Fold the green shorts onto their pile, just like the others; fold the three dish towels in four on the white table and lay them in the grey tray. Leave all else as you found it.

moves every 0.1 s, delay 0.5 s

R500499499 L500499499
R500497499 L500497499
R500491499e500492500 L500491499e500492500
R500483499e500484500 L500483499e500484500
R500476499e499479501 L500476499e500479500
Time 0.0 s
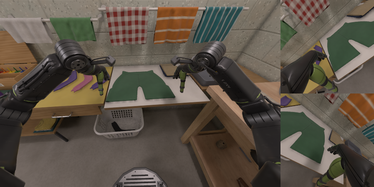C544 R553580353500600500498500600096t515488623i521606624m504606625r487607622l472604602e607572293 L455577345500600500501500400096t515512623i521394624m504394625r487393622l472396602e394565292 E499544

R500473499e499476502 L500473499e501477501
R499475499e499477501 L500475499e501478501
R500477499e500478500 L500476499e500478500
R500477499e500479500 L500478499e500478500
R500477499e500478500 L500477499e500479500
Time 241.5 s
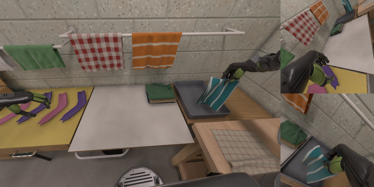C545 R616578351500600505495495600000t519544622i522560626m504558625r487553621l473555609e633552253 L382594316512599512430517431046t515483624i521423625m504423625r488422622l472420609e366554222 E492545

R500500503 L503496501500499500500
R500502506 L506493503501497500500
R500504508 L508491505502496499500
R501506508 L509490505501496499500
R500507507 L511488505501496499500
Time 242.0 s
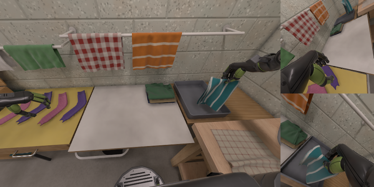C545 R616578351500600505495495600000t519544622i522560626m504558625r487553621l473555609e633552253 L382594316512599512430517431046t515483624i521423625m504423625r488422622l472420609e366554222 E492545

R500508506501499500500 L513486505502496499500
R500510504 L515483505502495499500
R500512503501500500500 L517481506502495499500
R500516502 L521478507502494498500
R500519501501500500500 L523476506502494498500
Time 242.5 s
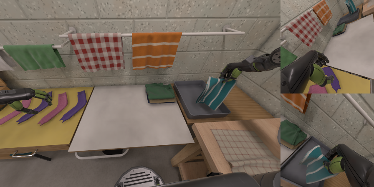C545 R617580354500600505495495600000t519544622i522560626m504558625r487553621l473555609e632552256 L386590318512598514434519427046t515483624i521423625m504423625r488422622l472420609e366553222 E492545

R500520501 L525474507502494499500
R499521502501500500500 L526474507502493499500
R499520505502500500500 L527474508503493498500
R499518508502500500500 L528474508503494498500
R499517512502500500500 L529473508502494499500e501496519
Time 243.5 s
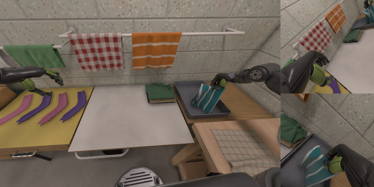C545 R616598360500600508494492600000t519544622i522560626m504558625r487553621l473555609e632553258 L409568326513596523452527417046t515483624i521423625m504423625r488422622l472420609e366553229 E492545

R498516521504500500500e494505520 L530477508503495499500
R498516520503501500500 L530478508503495499500e510486529
R498516520503501500500 L529479508502495499500e512484529
R498517520504500500500 L528479508502495499500
R498518519504500500500 L528482508502496499500
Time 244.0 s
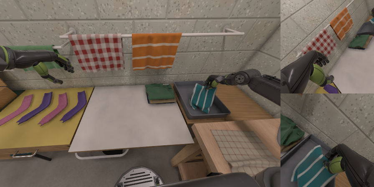C545 R615609372499599513494486599000t519544622i522560626m504558625r487553621l473555609e630556266 L426554332512595528462530413046t515483624i521423625m504423625r488422622l472420609e368551243 E492545

R498517519503500500500 L527482508503496499500
R498516518503500500500 L526483508502495499500
R498515518503500500500 L525483508502495499500
R498514516 L523484508502496500500
R498513514502500499500i499486495 L522485507502497500500
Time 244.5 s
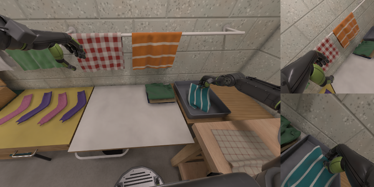C545 R615618384499598519494481598000t519544622i522560626m504558625r487553621l473555609e625558277 L442542337510594533471534411046t515483624i521423625m504423625r488422622l472420609e374543260 E492545

R498512513 L521485507502497499500
R499511511502500500500 L519486507502497499500
R498510510 L517487506502498500500
R499509509 L516488506502498500500e516488511
R498508509 L515488506501498499500e516488510
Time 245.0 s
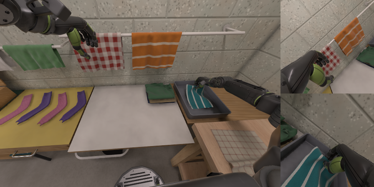C545 R614627394498597523494477597000t519544622i522560626m504558625r487553621l473555609e619564286 L456534342508593537478538410046t515483624i521423625m504423625r488422622l472420609e383535273 E492545

R498507508501501499500 L514489506501498500500e516488509
R498506506 L513490505502498500500
R499505505501500500500 L512490505
R499505505 L510491504501498500500
R498505504 L509492504
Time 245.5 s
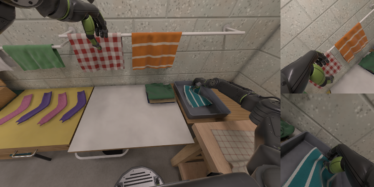C545 R614634400498597525494475597000t519544622i522560626m504558625r487553621l473555609e612570293 L467527347507592540483540410046t515483624i521423625m504423625r488422622l472420609e393529281 E492545

L505495502
hold
hold
hold
hold
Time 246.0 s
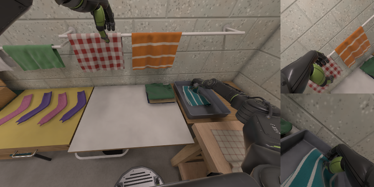C545 R613638404498597526494474596000t519544622i522560626m504558625r487553621l473555609e606575297 L474522350506591541486542410046t515483624i521423625m504423625r488422622l472420609e401524285 E492545

hold
hold
L498499499
hold
hold
hold
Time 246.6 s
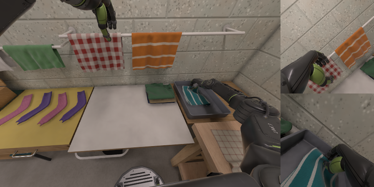C545 R613638405498597526494474596000t519544622i522560626m504558625r487553621l473555609e605576298 L474522351506591541486542410046t515483624i521423625m504423625r488422622l472420609e402523286 E492545

Rt499512495i499487496m500494498r500501500
R499497499t497502499i499494498m500498499r500505500l499504500
R499497500t496491502i499500499m500502500r500509500l499508500
R498497501t496487502i499504499m500505500r500509500l499509500
R498497500t497483502i500510500m500510500r500509500l500509500
R498496500t499490501i500506500m500506500
R499495500t500491500i500507500m500507500r500508500l501508500
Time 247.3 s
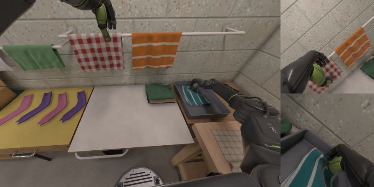C545 R613638405498597526494474596000t519544622i522560626m504558625r487553621l473555609e605576298 L474522351506591541486542410046t515483624i521423625m504423625r488422622l472420609e402523286 E492545

R499494500i500505500l500507500
R499491499t500495500i500506500m500505500r500506500l500507500
R499489498501500500500t500495500i500505500m500505500r500505500l500505500
R499485496502500500500
R499482495502501500500t500497500i500503500m500503500r500503500l500503500
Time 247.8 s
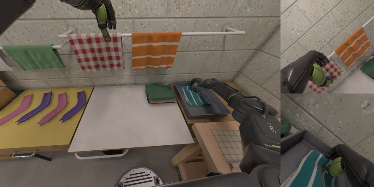C545 R613638406498597526494474596024t515527624i521566625m504566625r487565621l472567609e604576299 L474522351506591541486542410046t515483624i521423625m504423625r488422622l472420609e402523286 E492545

R499481495502501500500
R498479495502500500500t500498500i500502500m500502500r500502500l500502500
R498478493502500500500e512485491
R496477491502499500500i500501500l500501500e513484490
R494475487502499500500m500501500r500501500e515484486
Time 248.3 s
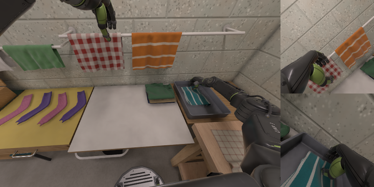C545 R613634406498596527494473596039t515520624i521574625m504574625r487574621l473576609e607573298 L474522351506591541486542410046t515483624i521423625m504423625r488422622l472420609e402523286 E492545

R493473484502498500500t501499500i500501500l500501500e515484484 L499499498
R491471481e516485480
R490470479501498500500e515487481
R489470477501497500500
R489468478502497501500
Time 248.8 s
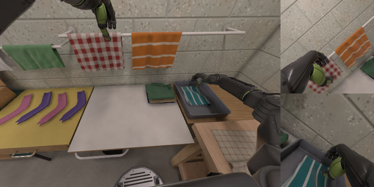C545 R613623403498595530495469595044t514518624i521576625m504576625r487576621l473578609e614565293 L474521351506591541486542410046t515483624i521423625m504423625r488422622l472420609e402523286 E492545

R491481485
hold
hold
hold
hold
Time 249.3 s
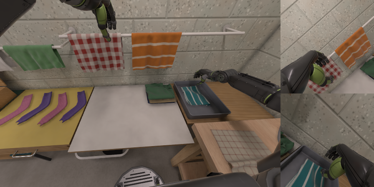C545 R609609394498594534491466594045t515517624i521577625m504577625r487577621l473579609e622558281 L474522351506591541486542410046t515483624i521423625m504423625r488422622l472420609e402523286 E492545

hold
R494486486501499500500 L500497499501500499500
R489474474502499500500 L501496502
R487468470502499500500 L503496502
R486468472502499500500 L503496503501500500500
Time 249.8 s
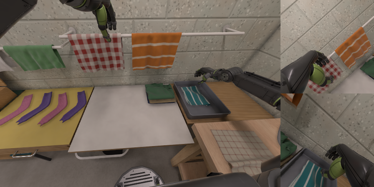C545 R607604391497594534490466593045t515517624i521577625m504577625r487577621l473579609e624557278 L474522351506591541486542410046t515483624i521423625m504423625r488422622l472420609e402523286 E492545

R485467475501498500500 L503496504
R484467477501498500500 L503496505501500499500
R483466480501499501500 L503496505
R482464482502499501500 L504496504501500499500
R481461483502498500500 L504495504502500500500
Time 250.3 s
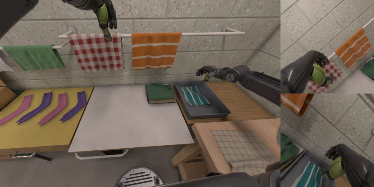C545 R604598384496593536489464593045t515517624i521577625m504577625r487577621l473579609e628555270 L475522352507591542486542410046t515483624i521423625m504423625r488422622l472420609e403523286 E492545

R481459484502498500500 L504494504
R480457486 L505494505501500500500
R479455487501499501500 L505494506
R478454488502499500500 L505494506502500500500
R477455489502498500500 L505494506
